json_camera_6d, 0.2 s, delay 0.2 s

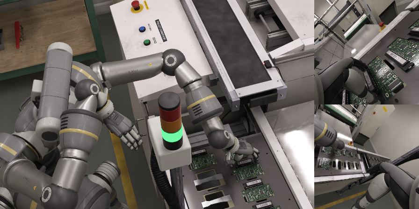R -95 99 1491, 8 63 77, 86 35 -37, 81, tips 13 -10 103, 18 89 104, 3 89 105, -11 90 102, -24 88 86. L 321 212 1788, 8 63 77, -97 24 -9, 79, tips 13 8 104, 20 -83 105, 5 -84 105, -9 -34 51, -19 -33 47. Camera 2405, -8 -63 -77
{"right": {"position": [-0.095, 0.099, 1.491], "rotation": [0.505, -0.694, 0.513, 0.860, 0.350, -0.372], "gripper": 0.081, "thumb": [0.013, -0.010, 0.103], "index": [0.018, 0.089, 0.104], "middle": [0.003, 0.089, 0.105], "ring": [-0.011, 0.090, 0.102], "little": [-0.024, 0.088, 0.086]}, "left": {"position": [0.321, 0.212, 1.788], "rotation": [0.247, 0.736, -0.630, -0.965, 0.244, -0.093], "gripper": 0.079, "thumb": [0.013, 0.008, 0.104], "index": [0.020, -0.083, 0.105], "middle": [0.005, -0.084, 0.105], "ring": [-0.009, -0.034, 0.051], "little": [-0.019, -0.033, 0.047]}}

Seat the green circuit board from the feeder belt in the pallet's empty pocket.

{"right": {"position": [-0.095, 0.099, 1.491], "rotation": [0.505, -0.694, 0.513, 0.860, 0.351, -0.372], "gripper": 0.081, "thumb": [0.013, -0.010, 0.103], "index": [0.018, 0.089, 0.104], "middle": [0.003, 0.089, 0.105], "ring": [-0.011, 0.090, 0.102], "little": [-0.024, 0.088, 0.086]}, "left": {"position": [0.315, 0.182, 1.751], "rotation": [0.246, 0.736, -0.631, -0.966, 0.242, -0.094], "gripper": 0.078, "thumb": [0.013, 0.006, 0.104], "index": [0.020, -0.084, 0.105], "middle": [0.006, -0.085, 0.105], "ring": [-0.009, -0.034, 0.054], "little": [-0.018, -0.033, 0.048]}}
